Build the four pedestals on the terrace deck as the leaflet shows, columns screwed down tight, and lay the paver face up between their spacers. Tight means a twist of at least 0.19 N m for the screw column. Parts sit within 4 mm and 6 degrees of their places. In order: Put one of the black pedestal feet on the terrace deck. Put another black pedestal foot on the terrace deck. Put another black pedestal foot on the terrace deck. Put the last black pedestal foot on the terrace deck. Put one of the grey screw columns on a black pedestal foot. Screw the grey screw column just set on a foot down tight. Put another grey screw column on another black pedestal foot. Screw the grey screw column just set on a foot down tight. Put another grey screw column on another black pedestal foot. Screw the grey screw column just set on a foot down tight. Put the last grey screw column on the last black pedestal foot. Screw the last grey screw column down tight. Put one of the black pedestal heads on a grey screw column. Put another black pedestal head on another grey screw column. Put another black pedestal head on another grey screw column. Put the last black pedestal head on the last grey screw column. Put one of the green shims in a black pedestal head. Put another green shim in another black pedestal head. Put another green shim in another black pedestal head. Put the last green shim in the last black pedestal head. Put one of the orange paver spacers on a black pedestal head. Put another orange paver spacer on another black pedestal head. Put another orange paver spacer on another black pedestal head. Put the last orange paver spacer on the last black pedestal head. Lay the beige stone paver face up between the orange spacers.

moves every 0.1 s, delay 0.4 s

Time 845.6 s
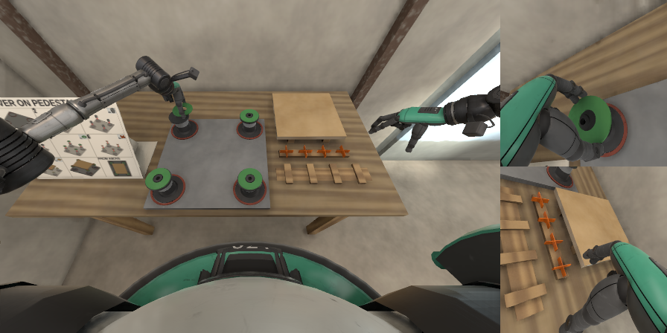C558 R615603346500600500430500572096t515488623i524606624m506606626r490540566l479539559e624542250 L430609393500600499529499404073t516495625i524405627m506408625r490457556l478458551e400550293 E500555

L499509499
L500506499
hold
hold
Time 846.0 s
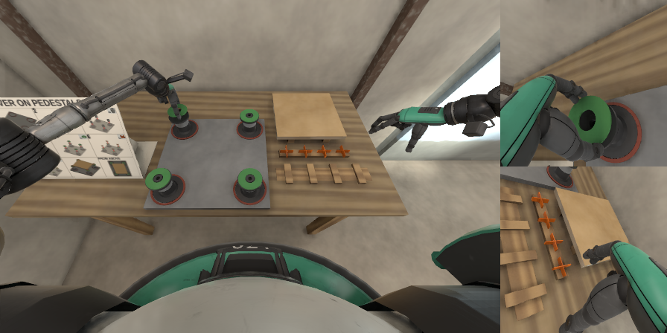C558 R615603346500600500430500572096t515488623i524606624m506606626r490540566l479539559e624542250 L424613396500600500533500405073t516495625i524405627m506408625r490457556l478458551e401552293 E500555

hold
L499500500
L498501500
L498502499
